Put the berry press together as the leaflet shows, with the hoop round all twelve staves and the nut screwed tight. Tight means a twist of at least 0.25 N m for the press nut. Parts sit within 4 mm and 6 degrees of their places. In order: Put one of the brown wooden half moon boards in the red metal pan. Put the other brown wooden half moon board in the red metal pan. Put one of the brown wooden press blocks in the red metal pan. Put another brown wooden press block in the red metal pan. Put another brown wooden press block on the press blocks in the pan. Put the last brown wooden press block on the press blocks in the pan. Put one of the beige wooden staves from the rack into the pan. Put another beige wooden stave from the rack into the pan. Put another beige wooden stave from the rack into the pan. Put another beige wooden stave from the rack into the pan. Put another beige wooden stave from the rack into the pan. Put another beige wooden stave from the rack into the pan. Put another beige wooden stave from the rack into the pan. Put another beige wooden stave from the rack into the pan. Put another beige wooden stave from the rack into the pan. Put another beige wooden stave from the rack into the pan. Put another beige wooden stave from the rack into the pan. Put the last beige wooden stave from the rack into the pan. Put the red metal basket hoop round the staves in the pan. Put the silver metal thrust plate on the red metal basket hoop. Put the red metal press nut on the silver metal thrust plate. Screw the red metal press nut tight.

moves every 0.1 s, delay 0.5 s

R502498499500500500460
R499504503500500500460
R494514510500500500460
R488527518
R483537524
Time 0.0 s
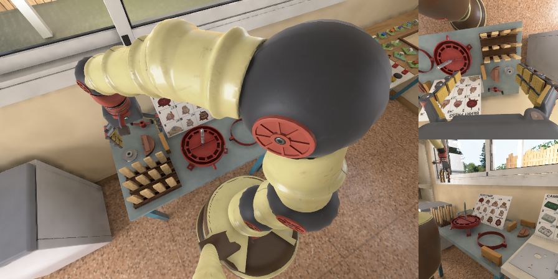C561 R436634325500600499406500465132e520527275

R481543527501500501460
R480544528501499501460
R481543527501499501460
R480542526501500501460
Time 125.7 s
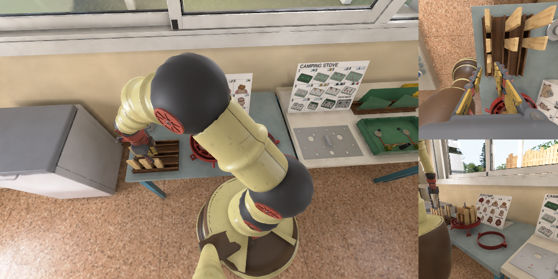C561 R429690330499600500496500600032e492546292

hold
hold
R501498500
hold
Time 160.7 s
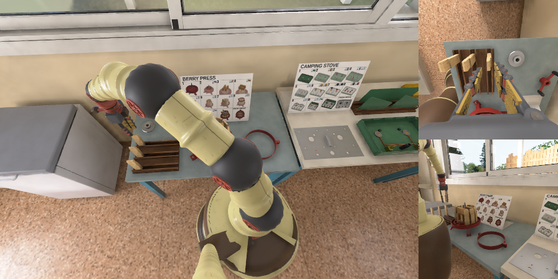C561 R397684365500600500496500600032e473563311

R501519500501500501468
R502515499
R503510498
R502503499
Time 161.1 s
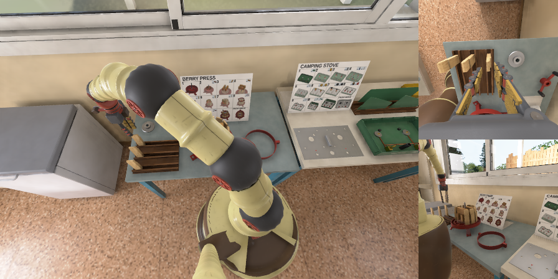C561 R397688366500600500496500600032e471565312

hold
R501498500
hold
hold
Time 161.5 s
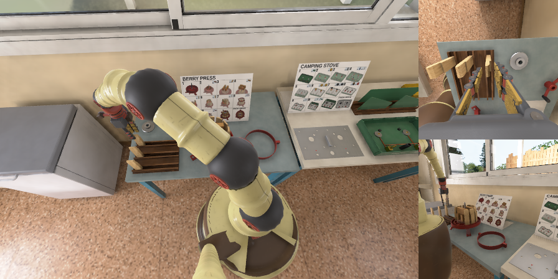C561 R397695366499600500496500600032e470568313

hold
hold
hold
R501485499
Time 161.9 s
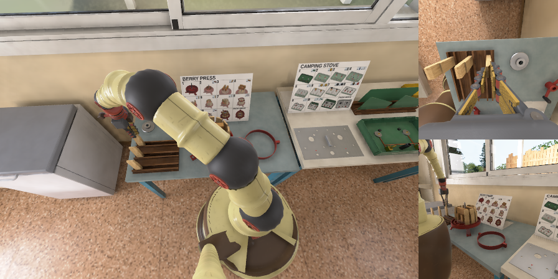C561 R397696366499600500496500600011e470569313

R503470498500499500500
R508454497500494500500
R518449495500488500500
R530451493500478500500
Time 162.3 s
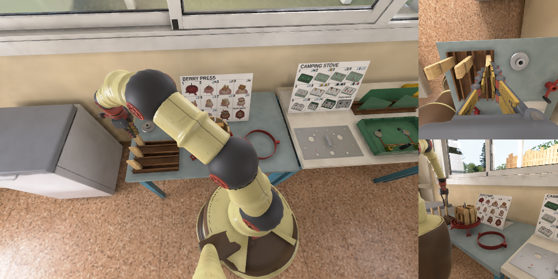C561 R397696366499600500496500600010e470569313

R540458489500469499500
R548470486499462499500
R553478486499458499500
R556484487499457499500
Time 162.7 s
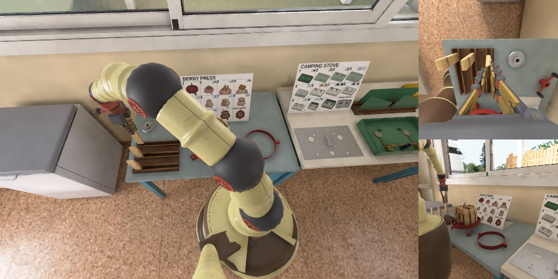C561 R400681365499600501488499599010e477559309

R556483488500457499500
R556483487500456498500
R556483485500456498500
R556483485500456499500
